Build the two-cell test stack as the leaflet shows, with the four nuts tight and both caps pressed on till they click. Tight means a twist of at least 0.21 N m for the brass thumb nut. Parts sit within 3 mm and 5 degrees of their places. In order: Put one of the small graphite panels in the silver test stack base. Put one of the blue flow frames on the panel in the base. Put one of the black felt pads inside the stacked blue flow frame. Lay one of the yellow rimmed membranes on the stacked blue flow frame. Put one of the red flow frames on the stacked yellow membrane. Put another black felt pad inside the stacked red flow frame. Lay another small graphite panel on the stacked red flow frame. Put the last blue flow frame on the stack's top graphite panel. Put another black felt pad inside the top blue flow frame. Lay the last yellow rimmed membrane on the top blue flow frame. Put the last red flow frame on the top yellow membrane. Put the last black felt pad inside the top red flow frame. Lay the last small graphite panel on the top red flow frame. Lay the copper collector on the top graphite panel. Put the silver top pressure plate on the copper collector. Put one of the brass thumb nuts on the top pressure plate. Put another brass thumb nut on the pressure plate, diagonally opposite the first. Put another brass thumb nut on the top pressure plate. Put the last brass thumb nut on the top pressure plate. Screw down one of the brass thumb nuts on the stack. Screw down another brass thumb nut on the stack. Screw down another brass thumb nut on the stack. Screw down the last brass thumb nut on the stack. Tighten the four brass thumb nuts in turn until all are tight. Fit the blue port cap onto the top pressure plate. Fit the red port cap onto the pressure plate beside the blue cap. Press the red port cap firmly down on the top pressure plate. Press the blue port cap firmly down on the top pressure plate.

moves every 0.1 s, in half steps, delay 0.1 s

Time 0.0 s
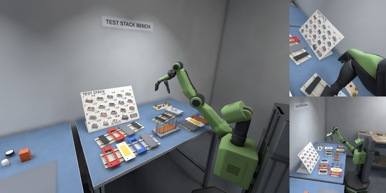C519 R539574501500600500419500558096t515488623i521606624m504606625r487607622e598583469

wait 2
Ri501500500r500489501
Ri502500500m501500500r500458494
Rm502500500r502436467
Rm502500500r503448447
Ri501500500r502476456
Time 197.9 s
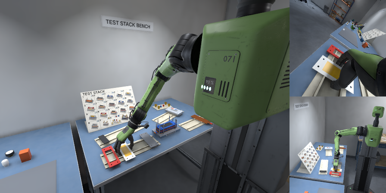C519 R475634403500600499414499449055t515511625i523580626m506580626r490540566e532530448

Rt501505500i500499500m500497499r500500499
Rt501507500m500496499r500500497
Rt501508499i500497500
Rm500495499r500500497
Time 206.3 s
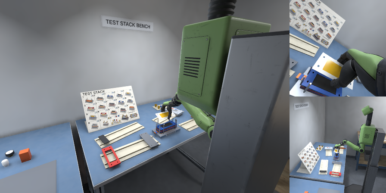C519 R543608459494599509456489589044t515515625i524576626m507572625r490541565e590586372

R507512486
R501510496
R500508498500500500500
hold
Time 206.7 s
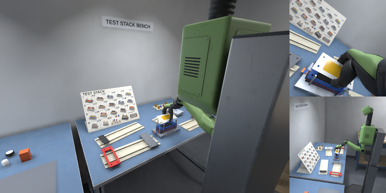C519 R544611457494599508456490589044t515515625i524576626m507572625r490541565e591586370

hold
hold
R500504500
R500512500
R500520500
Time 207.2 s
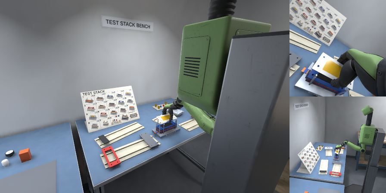C519 R544612457494599509456490589044t515515625i524576626m507572625r490541565e592586370

R500524500
R500526500
R500526500
R500522500
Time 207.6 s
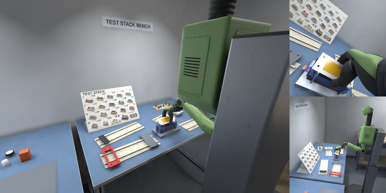C519 R544617457494599508456490589044t515515625i524576626m507572625r490541565e592586368

R502520500
R501516498
R501514498
R500508498
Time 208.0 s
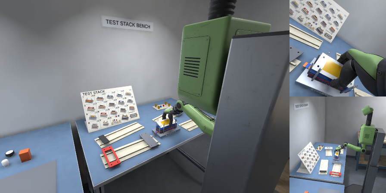C519 R544621457494599508456490589044t515515625i524576626m507572625r490541565e593586368

R500504500
R500502500
hold
hold
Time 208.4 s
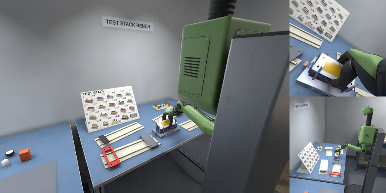C519 R544622457494599508456490589044t515515625i524576626m507572625r490541565e593586367

hold
Rt500502500i500499500
Rt500501500
Rt500499500i500501500m500501500
Rt500498500i500502500m500503500
Rt500496500i500504500m500504500
Rt500495500i500505500m500505500
Rt500489500i500511500m500514500
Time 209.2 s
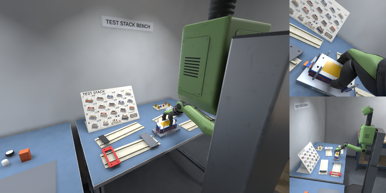C519 R544622457494599509456490589050t515512625i524579626m507575625r490541565e593586367

Rt500493500r500500501
hold
Rt500500499
hold
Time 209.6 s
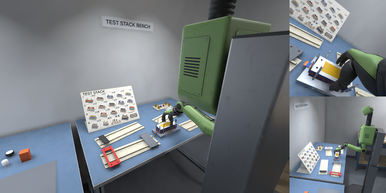C519 R544622457494599509456490589069t515504625i524589626m507588625r490541566e593586367

hold
hold
R500492500
R500480500
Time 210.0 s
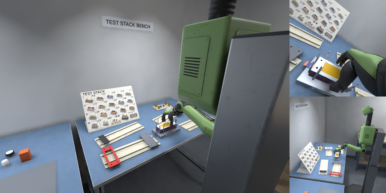C519 R544622457494599508456490589069t515505624i524589626m507588625r490541566e593586368

R500456500
R500438500
R500442500498500500500
R498458500
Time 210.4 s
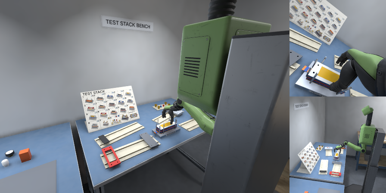C519 R544611456494599508457490590069t515505624i524589626m507588625r490541566e592586370

R498478500
hold
hold
hold
R500496502495498497500
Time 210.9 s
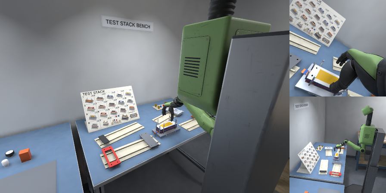C519 R544608457494600508457490590069t515505624i524589626m507588625r490541566e591586371

R499494502490498494500
R499492502490496492500
R500494500490496492500
R500494500
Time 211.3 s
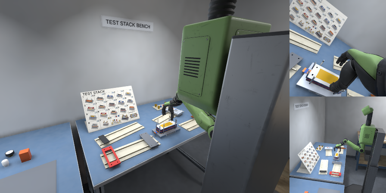C519 R544607457499600502454498589069t515505624i524589626m507588625r490541566e588586376

hold
hold
hold
hold
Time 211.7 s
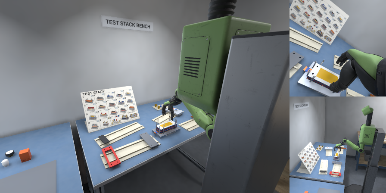C519 R544606457500600500454500589069t515505624i524589626m507588625r490541566e588586376

hold
R499502502
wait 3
B500500501
B500500505
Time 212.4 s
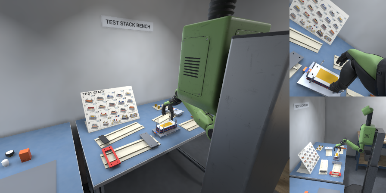C519 R544606457500600500454500589069t515505624i524589626m507588625r490541566e588586377

B500500512
B499500519
B499500526
B499500532
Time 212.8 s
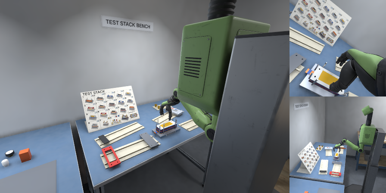C519 R538606456500600500450500586069t515505624i524589626m507588625r490541566e586586378

B499500538
B499500543
R498500500 B499500548
B498500554
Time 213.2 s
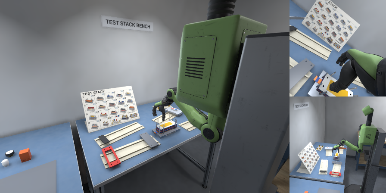C519 R524607452500600500439500579069t515505624i524589626m507588625r490541566e582586381

B498500559
R500500498 B498500563
B498500567
B498500571
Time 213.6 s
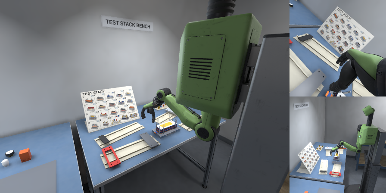C519 R504607442500600500425500566069t515505624i524589626m507588625r490541566e574586383

B498500575
B497500578
B497500579
B498500582
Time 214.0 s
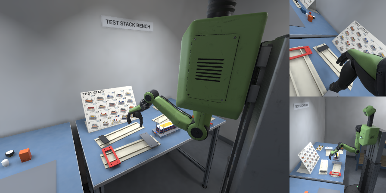C519 R483607426500600500412500547069t515505624i524589626m507588625r490541566e565586385

B498500584
B497500585
B497500585
B497500585
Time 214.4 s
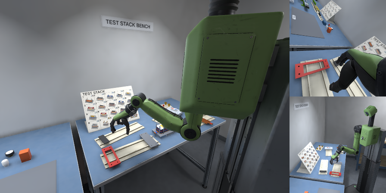C519 R465607403500600500403500523069t515505624i524589626m507588625r490541566e554586384

B497500585
R500500498 B498500585
B498500584
B497500581
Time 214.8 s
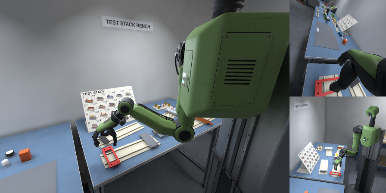C519 R453607376500600500400500498069t515505624i524589626m507588625r490541566e544586380

B497500578
B498500576
B498500572
B498500568
